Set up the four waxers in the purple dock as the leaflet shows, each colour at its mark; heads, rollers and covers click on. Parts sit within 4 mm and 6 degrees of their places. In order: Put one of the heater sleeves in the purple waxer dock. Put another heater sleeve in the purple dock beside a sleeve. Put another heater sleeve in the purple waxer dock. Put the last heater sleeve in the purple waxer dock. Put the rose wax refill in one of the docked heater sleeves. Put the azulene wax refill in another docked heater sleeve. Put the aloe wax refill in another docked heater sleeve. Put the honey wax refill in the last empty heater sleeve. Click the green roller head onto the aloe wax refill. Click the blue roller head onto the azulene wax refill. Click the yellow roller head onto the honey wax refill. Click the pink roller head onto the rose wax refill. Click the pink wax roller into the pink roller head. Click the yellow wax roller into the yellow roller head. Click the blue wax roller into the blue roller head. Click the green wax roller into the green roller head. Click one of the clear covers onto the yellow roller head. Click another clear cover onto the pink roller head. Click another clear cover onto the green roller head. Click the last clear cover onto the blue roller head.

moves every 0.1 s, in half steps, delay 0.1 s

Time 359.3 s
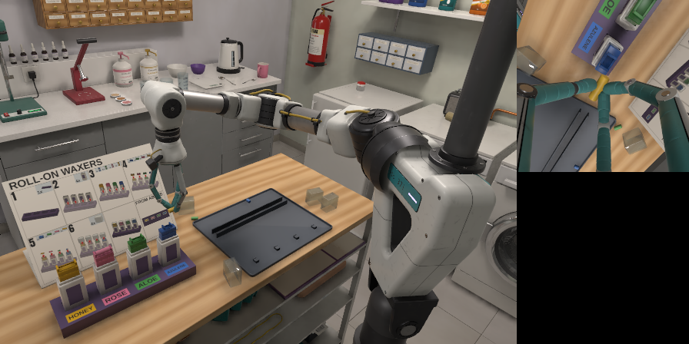C529 R451648458500600500431500573006t500485699i505504699m496504699e515597516

R433496434500502503500e439498439
R433496434500502503500e442484442
R432496436e446478440
R433496437500502503500
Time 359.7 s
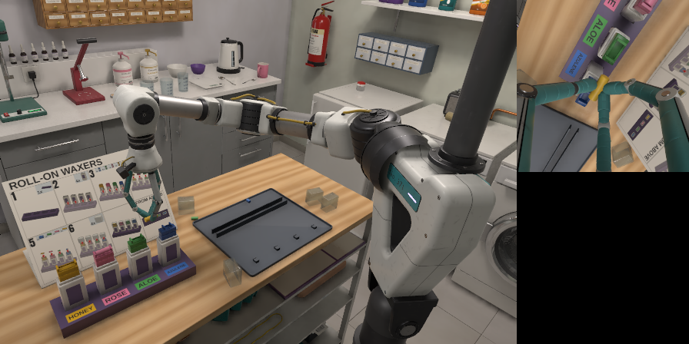C529 R438649446500600500432500573006t500485699i505504699m496504699e503597504

R433496437
R434498435500502503500
R434498435499502501500
R434498435
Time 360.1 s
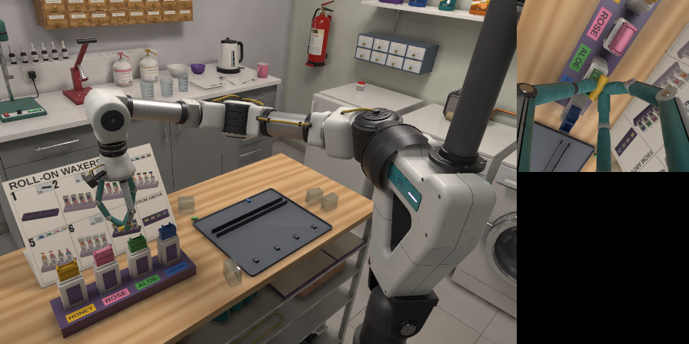C529 R426649435500600500433500574006t500485699i505504699m496504699e493595491

R436498437500502503500
R436502437
R436506440500502503500
R442516445
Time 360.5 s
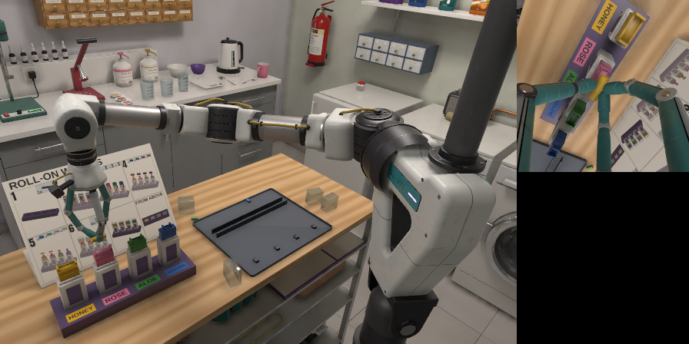C529 R413649424500600499434500575005t500485699i505504699m496504699e485592475

R448522453
R458524463
R469518472
R479514481
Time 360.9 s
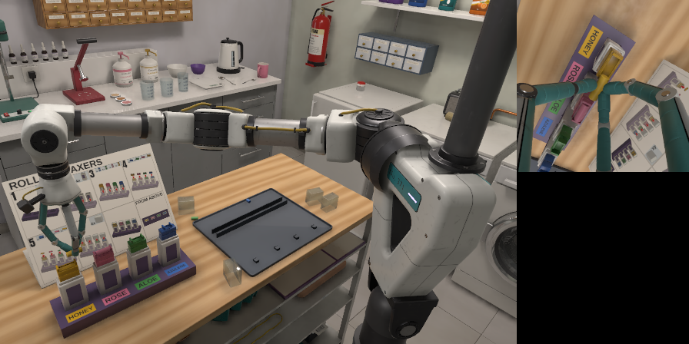C529 R403653415500600499434501575005t500485699i505504699m496504699e480590460

R487508488
R494504492
hold
hold
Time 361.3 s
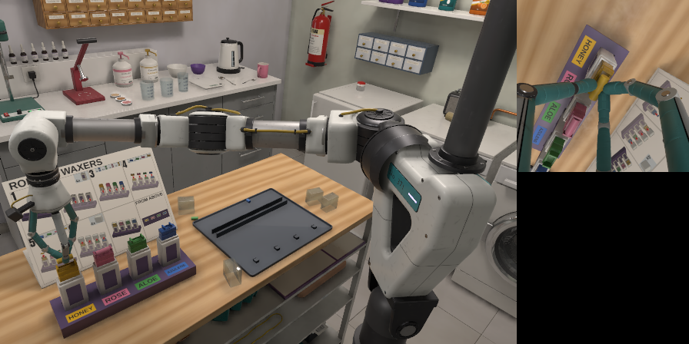C529 R399655413500600499434500575005t500485699i505504699m496504699e479590454

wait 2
R503498497
R503498497500502500500
R504502498
R503504500503504500500
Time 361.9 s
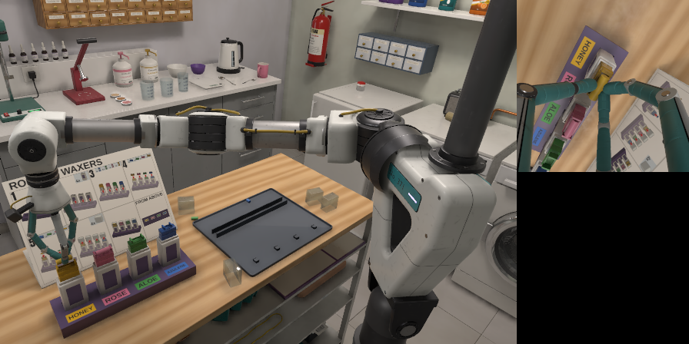C529 R399655412499600499435500576005t500485699i505504699m496504699e479590454

R504506501503506500500
R503504500501506499500
R503502500501504499500
R503502500
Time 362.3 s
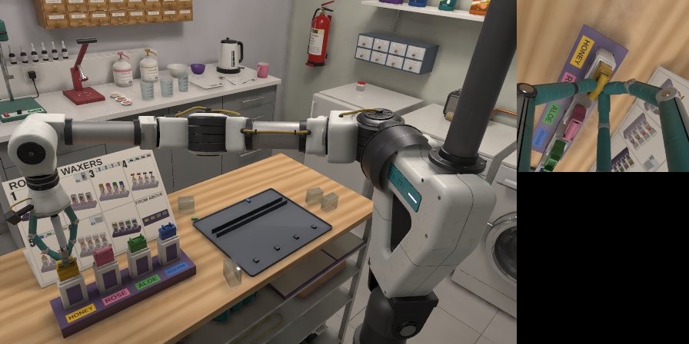C529 R399657413500600500437500578005t500485699i505504699m496504699e479590453

R504500498
hold
hold
hold
hold
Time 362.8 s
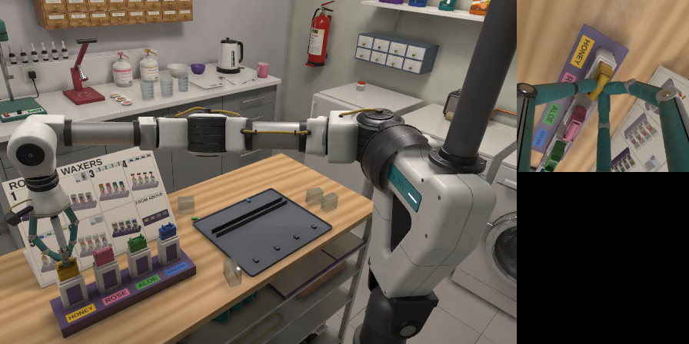C529 R399657413500600501437500578005t500485699i505504699m496504699e479590453

hold
hold
hold
R506496500
hold
hold
R504498498
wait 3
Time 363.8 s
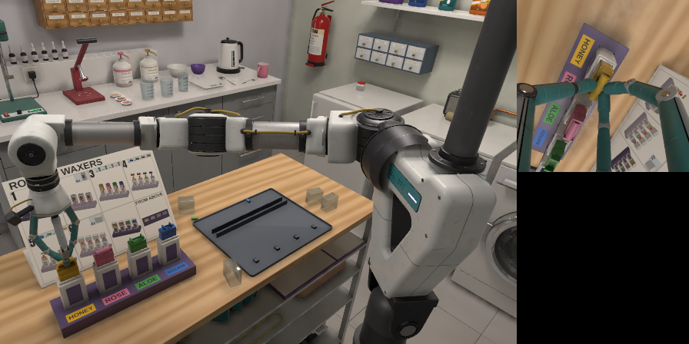C529 R399657413500600501437500578005t500485699i505504699m496504699e479590453

R503496497
hold
R503498497
hold
R504500498
R504502498
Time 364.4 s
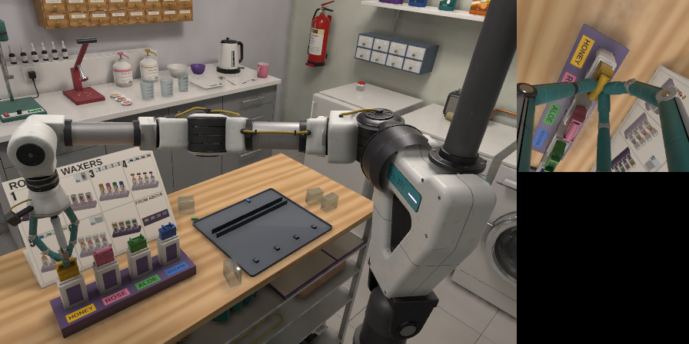C529 R399657413500600501437500578005t500485699i505504699m496504699e479590453

hold
R504502498
hold
R503502500
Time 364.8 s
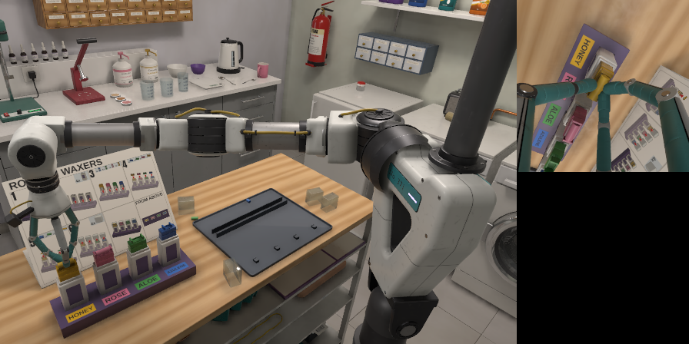C529 R399658413500600501437500578005t500485699i505504699m496504699e479591453

hold
R504502498
hold
hold
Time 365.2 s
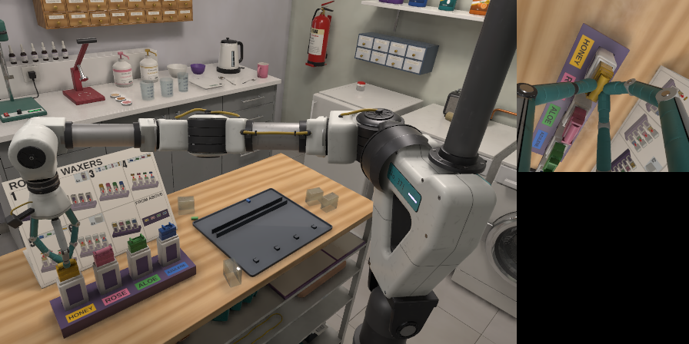C529 R399659413500600501437500578005t500485699i505504699m496504699e479591453

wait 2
R503498500
R503500500
hold
R504500498
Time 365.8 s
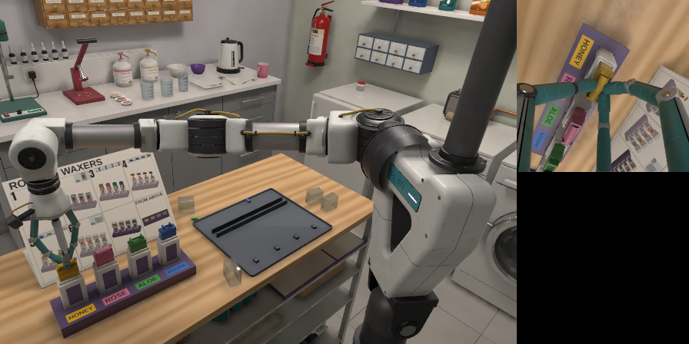C529 R399659413500600501437500578005t500485699i505504699m496504699e479591453

R504500496
hold
R504500498
R503500500
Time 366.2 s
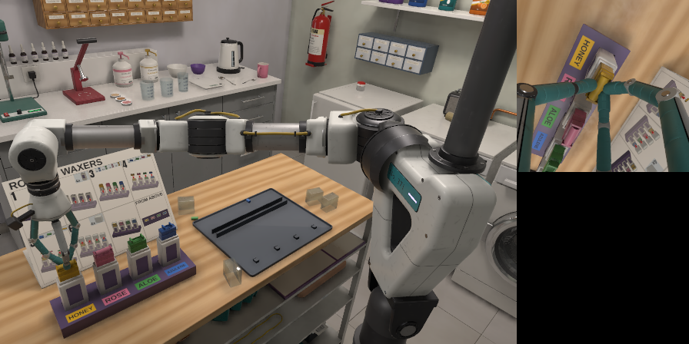C529 R399660413500600501437500578005t500485699i505504699m496504699e479591453

R503502500
hold
R504504498
hold
R504506498
hold
R503508500
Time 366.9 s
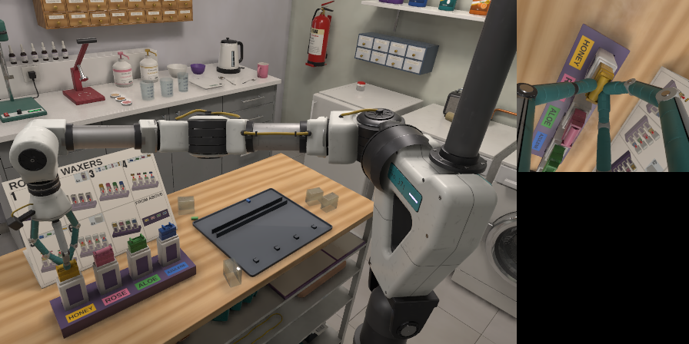C529 R399660413500600501437500578005t500485699i505504699m496504699e479591453

hold
R503510500
R504498498
hold
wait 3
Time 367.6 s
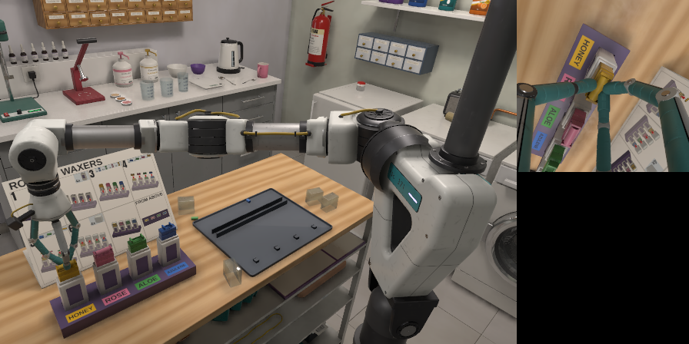C529 R399660413500600501437500578005t500485699i505504699m496504699e479591453

hold
Rt500509497i491494496m509493496
Rt500505498i498498498m501498498
Rt500501500i506503500m493502500
Rt500499501i509504501m490504501
Ri510504501m490504501
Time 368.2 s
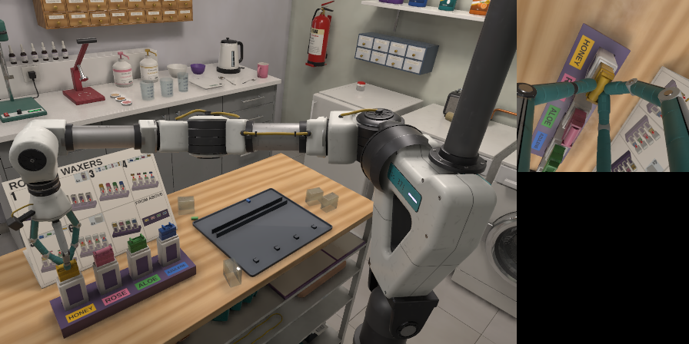C529 R399660413500600501437500578009t500484699i507506698m493506698e479591453

Rt500499500i509503501m491503501
Ri507502501m494502501
Ri501500501m498500501
Rt500502500i499500500m501500500
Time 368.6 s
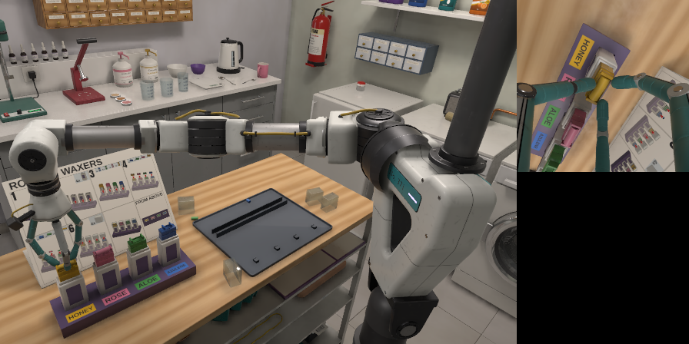C529 R399660413500600501437500578024t500483700i517509699m483509700e479591453

Rt500506498i492497497m508496497
Rt500510497i488493495m513493495
hold
Rt500505499i496497499m504497499
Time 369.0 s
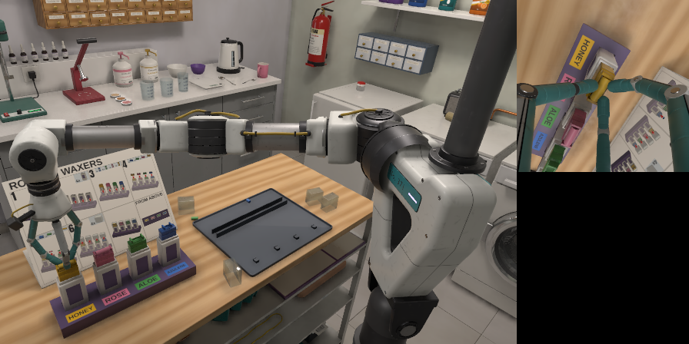C529 R399660413500600501437500578011t500487698i509506697m491507697e479591453

R503496500t500503500i501499501m499499501
R503494500t500502500i503500501m497500501
R503492500t500504499i499498500m501498500
Rt500505498i498497499m502497499
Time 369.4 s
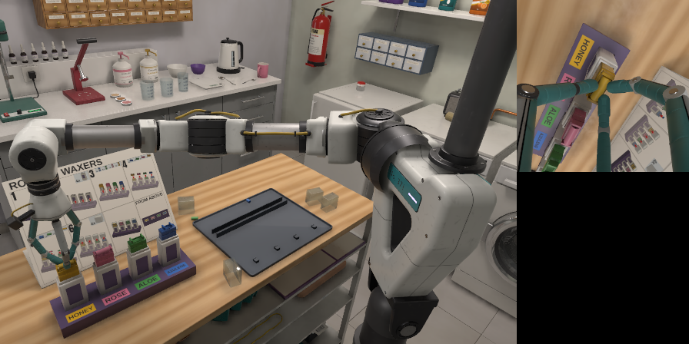C529 R399660413500600501437500578011t500487699i510507698m491507698e479591453

Rt500507498i496496499m504496499
hold
hold
hold
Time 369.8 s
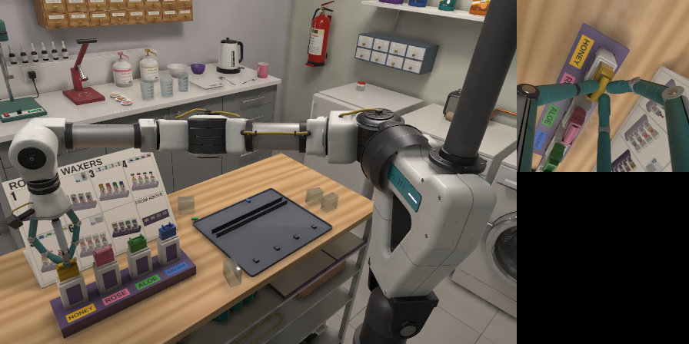C529 R399659413500600501437500578009t500488699i508506698m492507698e479591453

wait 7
R503500497
hold
R504502498
R503502500
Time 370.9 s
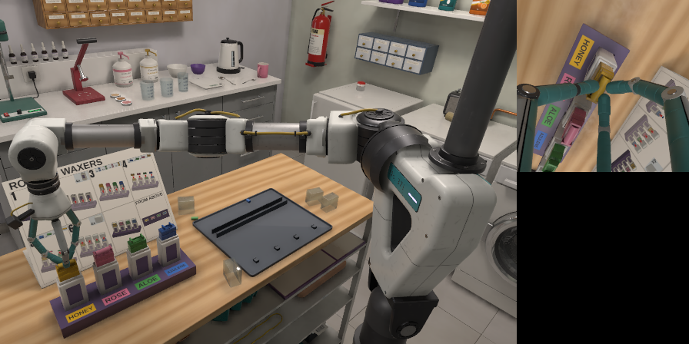C529 R399659413500600501437500578009t500488699i508506698m492506698e479591453

R503504500
hold
R504504498
R503506500
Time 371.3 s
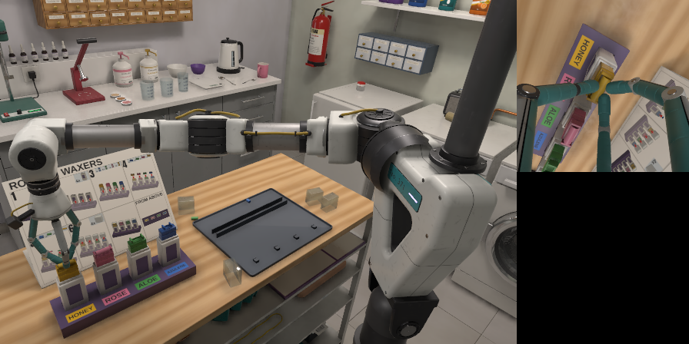C529 R399660413500600501437500578009t500488699i508506698m493506698e479591453

R503506500
R503506500
R504508498
hold
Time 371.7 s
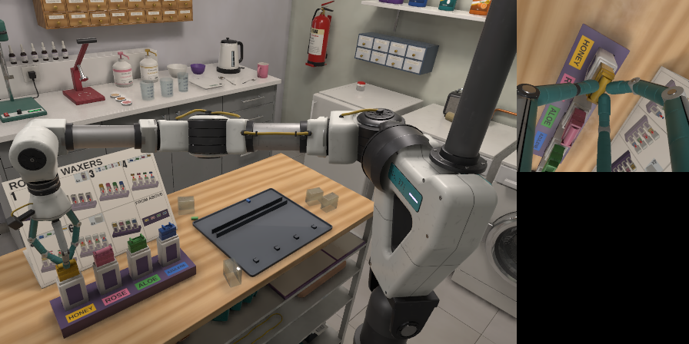C529 R399660413500600501437500578008t500488699i508506697m493506698e479591453

R503508500
R501510501
hold
R501498499
R503498500
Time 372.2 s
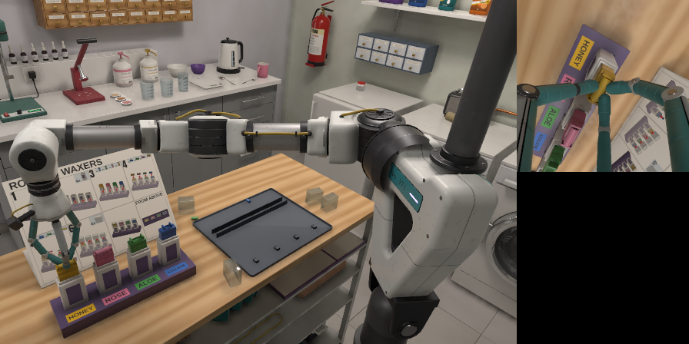C529 R399660413500600500437500578008t500488699i507506697m493506698e479591452

hold
hold
hold
hold
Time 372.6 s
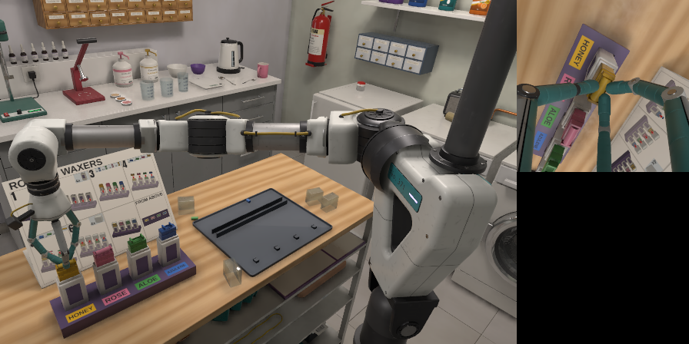C529 R399660413500600501437500578008t500488699i508506698m493507698e479591452

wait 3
R504498498
hold
R503496500
hold
R503494500
hold
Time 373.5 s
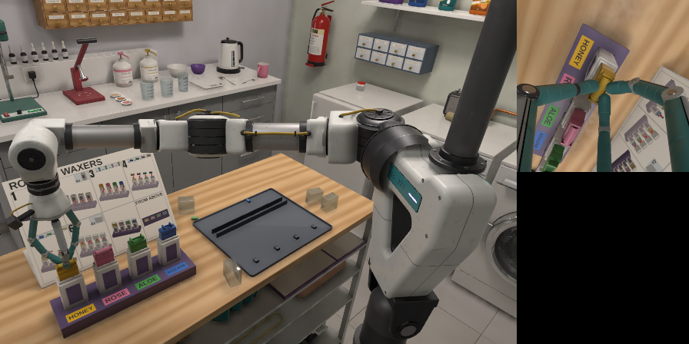C529 R399660413500600501437500578008t500488699i508506698m493507698e479591453

hold
Rt500507498i497496498m503496498
hold
hold
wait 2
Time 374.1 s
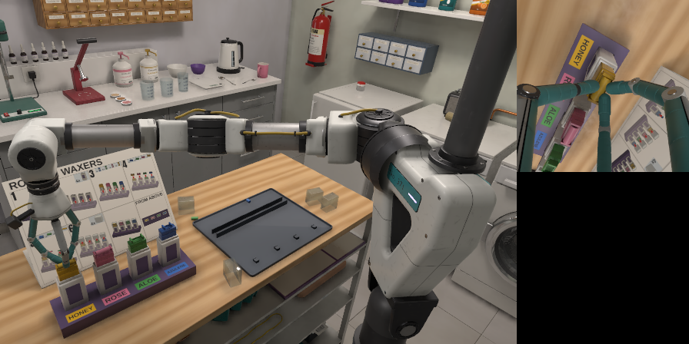C529 R399660413500600501437500578008t500488699i507507697m493507698e479591453

hold
Rt500505498i498496499m502496499
Rt500500499i503499500m497499500
Rt500494501i508502502m492502502
Rt500492501i510503502m490503502
R504496498t500493501i508504502m492504502
Rt500497500i503502500
Ri501501500m499501500
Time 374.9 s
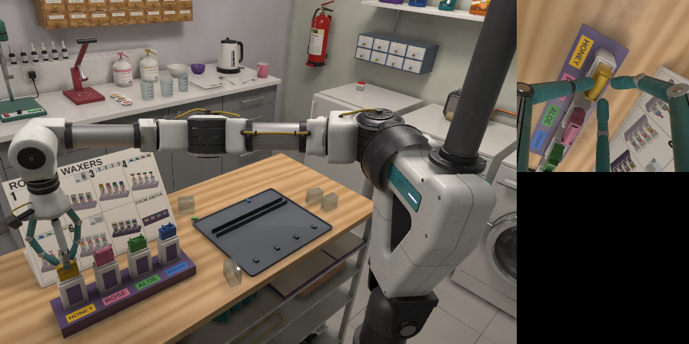C529 R399659413500600501437500578025t500480700i517509699m484509700e479591453

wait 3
R506478500500502500500
R510458501
R525442514500506500500
R543444530500512500500
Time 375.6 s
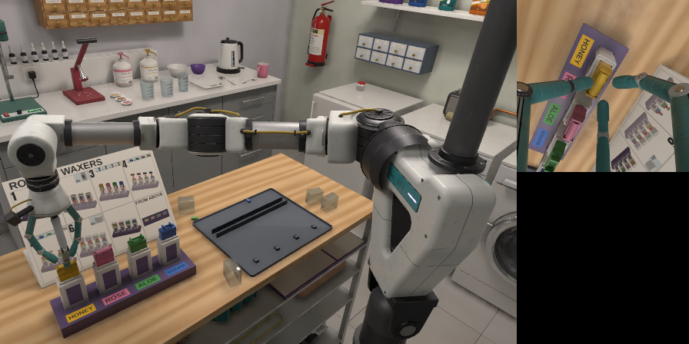C529 R399656413500600501438500578027t500480699i517510699m483510700e479590454

R562460553500520500500
R577478570500524500500
R588490576499528499500
R589494578499528499500
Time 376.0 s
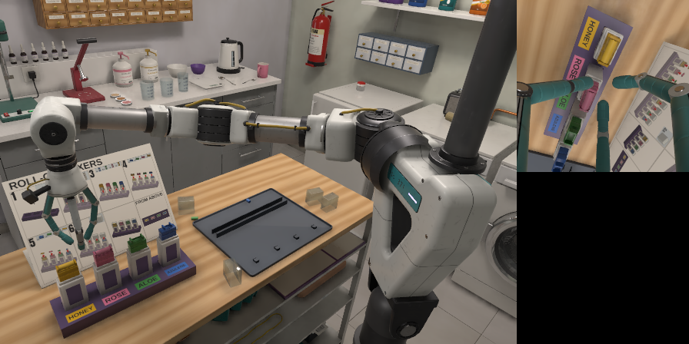C529 R408649421500600501446499584027t500480699i517510699m483510700e483590470

R592496577499528499500
R592496577500528497500
R593494579500530497500
R590494579500530497500
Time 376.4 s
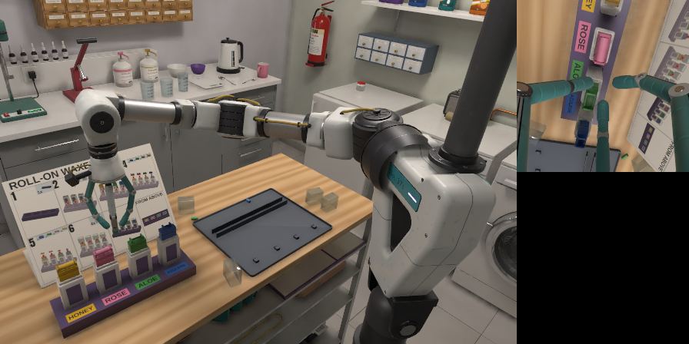C529 R424648436499600500462500592027t500480699i517510699m483510700e493594491

R590494579499530499500
R592496580499528499500
R592496580500528497500
R588496579500530497500
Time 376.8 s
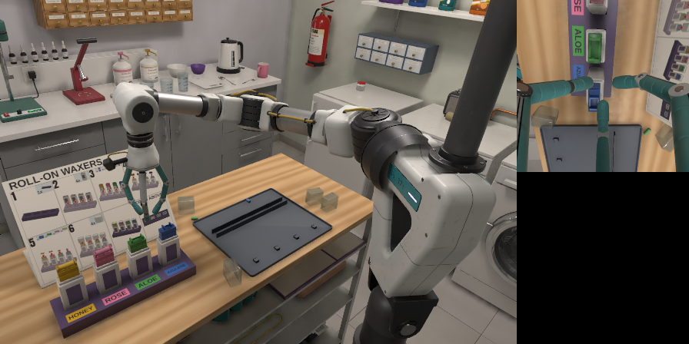C529 R440648451499600500480500598027t500480699i517510699m483510700e507595508

R581500578501532499500
R573504577501534499500
R566508576501536499500
R561512576499538499500
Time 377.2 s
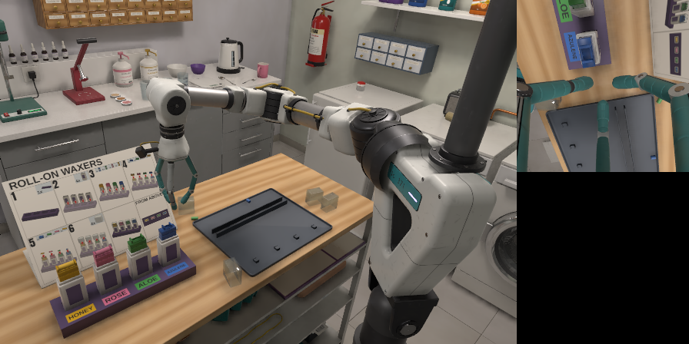C529 R455648466499600500500500600027t500480699i517510699m483510700e522593522

R553516575499540499500
R552516577499540499500
R551516575501540499500
R552516577500540500500
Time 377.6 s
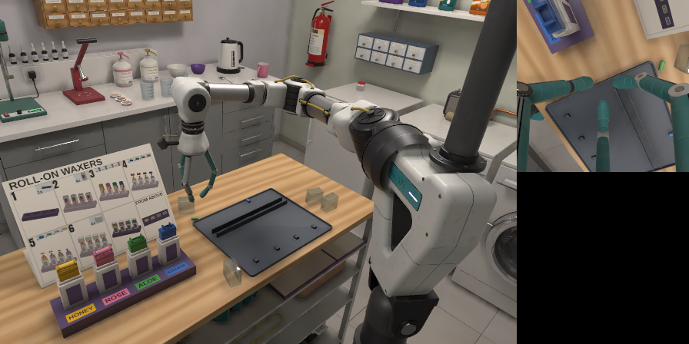C529 R465651480500600499524501597027t500480699i517510699m483510700e538588530

R552516577500542500500
R552516577500542500500
R552514574500540500500
R552514574500540500500
